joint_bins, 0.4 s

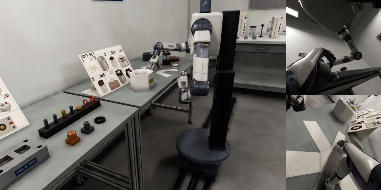R joints 15 50 -27 110 78 -70 -46, 435 -214 825, 0 1 -100, 24 97 1, 96, tips 15 -36 106, 21 130 107, 4 131 108, -13 130 105, -30 123 86. L joints -1 31 -73 88 1 69 9, 181 -57 821, 17 -98 0, 0 0 -100, 42, tips 15 -18 124, 24 -75 125, 6 -76 125, -10 -40 66, -21 -39 59. Torso joints 704. Base. Camera 114 1513 1327, 23 -89 -39, -97 -23 -5

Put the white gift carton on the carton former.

127 127 127 126 127 130 126 255 128 128 128 128 128 128 128 128 128 128 128 128 128 128 128 128 128 128 128 128 128 128 112 128 128 128 128 128 128 128 128 128 128 128 128 128 128 128 128 128 128 128
